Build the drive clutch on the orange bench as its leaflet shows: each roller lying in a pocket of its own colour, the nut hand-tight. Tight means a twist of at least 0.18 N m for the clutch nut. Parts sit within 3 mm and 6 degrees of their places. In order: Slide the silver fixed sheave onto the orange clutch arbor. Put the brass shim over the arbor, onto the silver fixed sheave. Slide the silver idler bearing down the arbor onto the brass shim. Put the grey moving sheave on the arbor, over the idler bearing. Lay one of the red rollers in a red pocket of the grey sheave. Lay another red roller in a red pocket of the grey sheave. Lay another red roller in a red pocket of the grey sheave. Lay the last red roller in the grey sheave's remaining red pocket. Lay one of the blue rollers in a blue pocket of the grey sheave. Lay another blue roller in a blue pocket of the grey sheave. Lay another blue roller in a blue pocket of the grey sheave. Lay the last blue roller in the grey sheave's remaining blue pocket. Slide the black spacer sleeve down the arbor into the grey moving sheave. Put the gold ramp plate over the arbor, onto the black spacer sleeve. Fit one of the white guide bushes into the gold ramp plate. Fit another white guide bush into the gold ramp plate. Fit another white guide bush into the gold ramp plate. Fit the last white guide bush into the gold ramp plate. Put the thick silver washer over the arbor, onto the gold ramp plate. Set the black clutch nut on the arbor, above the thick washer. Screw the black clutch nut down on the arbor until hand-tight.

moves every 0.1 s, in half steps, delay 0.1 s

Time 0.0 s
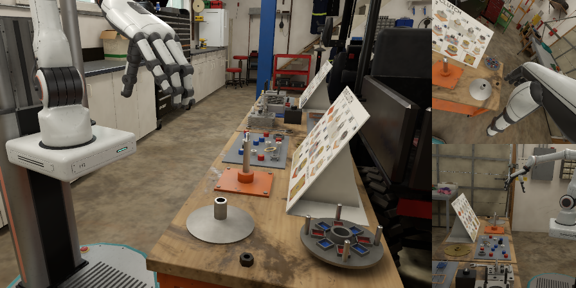C519 R466530419499600501590501455136t521485675i530648677m506649678r482650673l460647646e367452506

hold
R497500499
R494500496 B501501501
R489498494500502500500 B502502503
R486498491 B503504504
R482500488500502500500 B504505505
R479500485500502500500 B504506507
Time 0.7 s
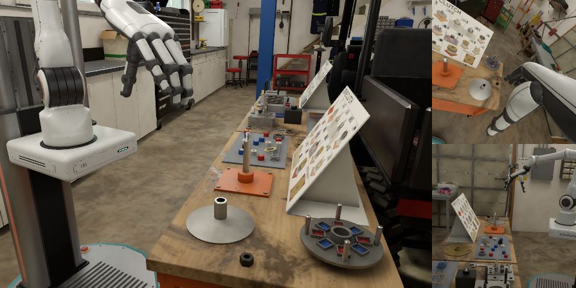C519 R466530419499600501589501455136t521485675i530648677m506649678r482650673l460647646e368452507

R476500481500504500500 B505507508
R469500480 B506508509
R466500478500504500500 B507508510
R466498476501506502500 B507509511
R460498472499506503500 B508511512
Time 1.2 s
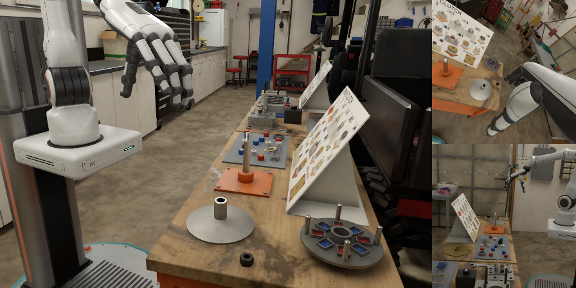C519 R466530419500600501590500455136t521485675i530648677m506649678r482650673l460647646e373453511

R458500470499504503500 B509511513
R456500470500504500500 B509511514
R454500467500506500500 B509512514
R453500468499506502500 B510513514
R453500468499506502500 B510513515
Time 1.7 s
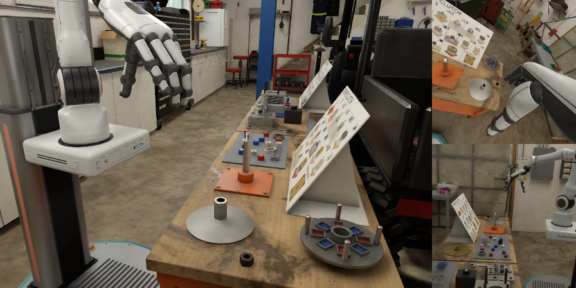C519 R466530419500600501590500455136t521485675i530648677m506649678r482650673l460647646e382453516

R453500466501506502500 B510513516
R449500466501508502500 B510513516
R450498465 B510513515
R451500467499506502500 B510514515
R453500466499506502500 B510513515
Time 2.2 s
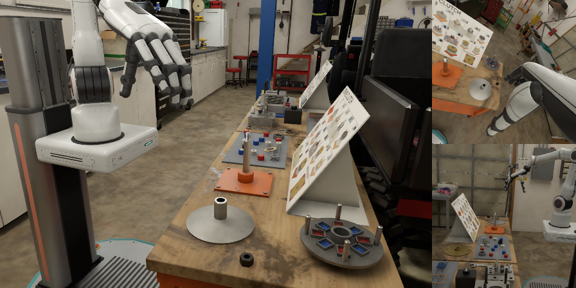C519 R466530419500600501590500456136t521485675i530648677m506649678r482650673l460647646e392452522

R454500469500506502500 B510512514
R457500468500506502500 B509512514
R457500470500506502500 B509512514
R460498473500506500500 B509511513
R463500472498506500500 B508510512
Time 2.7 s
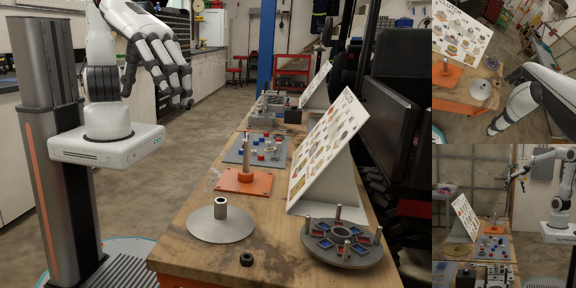C519 R466530419500600501589501455136t521485675i530648677m506649678r482650673l460647646e402452526

R465500475498504502500 B507509511
R466500479500504502500 B507509510
R471500480 B506508509
R475500483500502502500 B505507508
R478498485500504502500 B505506506
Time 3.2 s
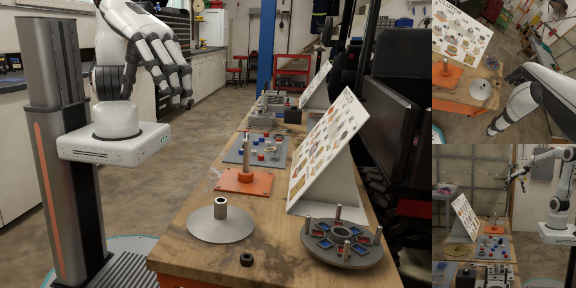C519 R466530419500600501590501456136t521485675i530648677m506649678r482650673l460647646e409452528

R484500488 B504505505
R489500491 B503503504
R491500495 B502502503
hold
R498500500
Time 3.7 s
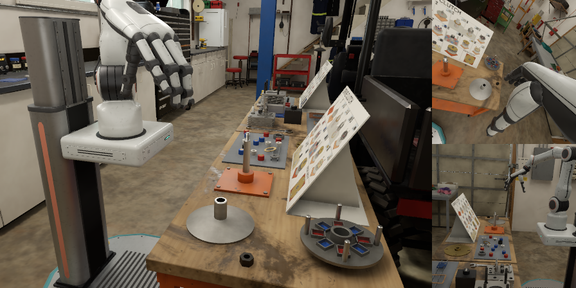C519 R466530419499600501590501456136t521485675i530648677m506649678r482650673l460647646e412451528

hold
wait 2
R500502500
R500512500e500512500
R500524502e500526500
R500534502e500538500
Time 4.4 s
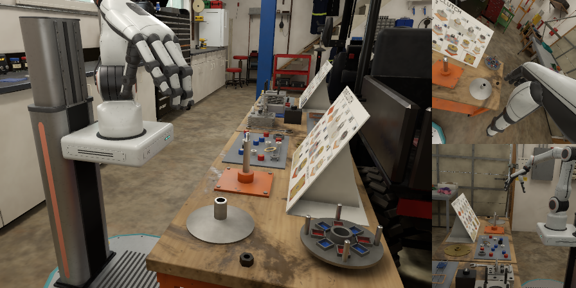C519 R466531419499600501590501456136t521485675i530648677m506649678r482650673l460647646e412452528

R500542500e500540500
R500552500e500540498
R500548500e500540498
R500540502e500542500
R500536500e500542502
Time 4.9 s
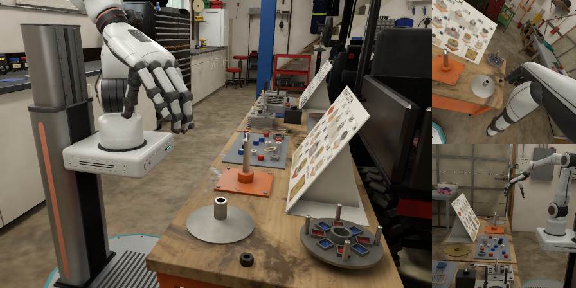C519 R466543419499600501590502456136t521485675i530648677m506649678r482650673l460647646e412463528

R500544500e500542500
R500542500e500540500
R500540502e500540500
R500536502e500540502
R500538500e500540500
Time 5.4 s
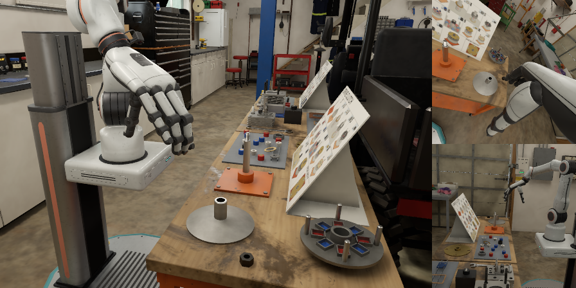C519 R466555419499600501590502456136t521485675i530648677m506649678r482650673l460647646e412474528

R500538500e500540500
R500540500e500540500
R500538500e500540500
R500538500e500540500
R500538502e500540500
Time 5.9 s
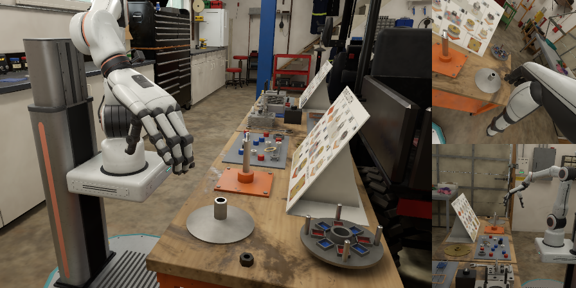C519 R466564419499600501590502456136t521485675i530648677m506649678r482650673l460647646e412485528

R500540502e500540502
R500532500e500540502
R500522500e500536502
Re500520502
hold
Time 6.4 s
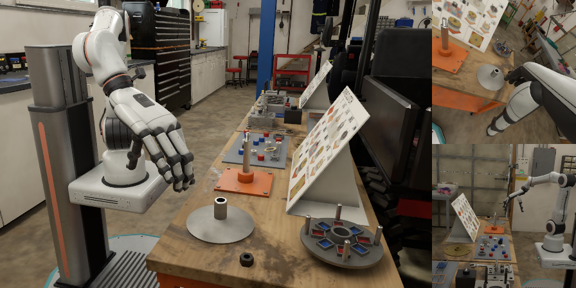C519 R466574419499600501590501456136t521485675i530648677m506649678r482650673l460647646e412496528

hold
hold
hold
E499500
E486497
E462491
